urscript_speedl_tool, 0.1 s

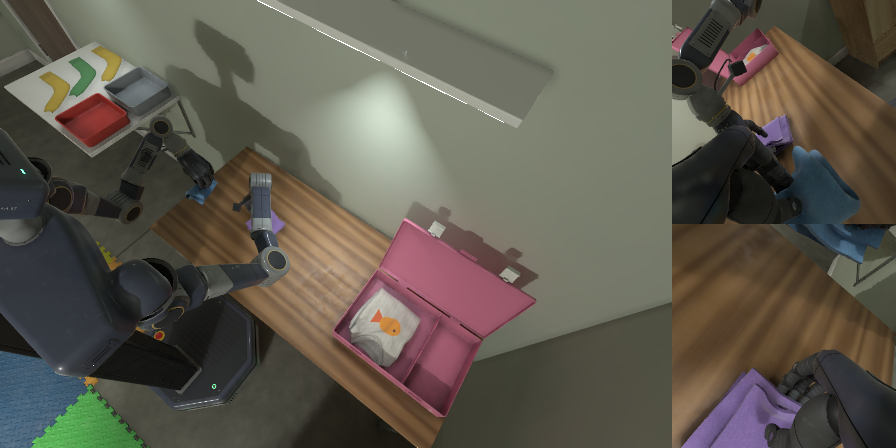R -236 1115 657, 26 94 -21, -72 33 61, 31, tips 15 24 124, 21 70 125, 4 69 125, -12 69 122, -28 71 109. L -431 998 707, 0 100 0, -81 0 59, 9, tips 14 -27 125, 17 -50 125, 3 -51 127, -12 -48 122, -28 -49 109. Base. Camera 1161, 5 87 49, 100 -6 0

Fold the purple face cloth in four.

speedl(in_tool([0.003, 0.054, -0.038, -0.35, -0.03, 0.01]), a=5) # right
rq_move(174) # right
set_thumb([0.000, 0.000, 0.000]) # right
set_index([0.000, 0.000, 0.000]) # right
set_middle([0.000, 0.000, 0.000]) # right
set_ring([0.000, 0.000, 0.000]) # right
set_little([0.000, 0.000, 0.000]) # right
speedl(in_tool([0.000, 0.000, 0.000, 0.00, 0.00, 0.00]), a=5) # left
rq_move(255) # left
set_thumb([0.000, 0.000, 0.000]) # left
set_index([0.000, 0.000, 0.000]) # left
set_middle([0.000, 0.000, 0.000]) # left
set_ring([0.000, 0.000, 0.000]) # left
set_little([0.000, 0.000, 0.000]) # left
set_base([0.000, 0.000, 0.00])
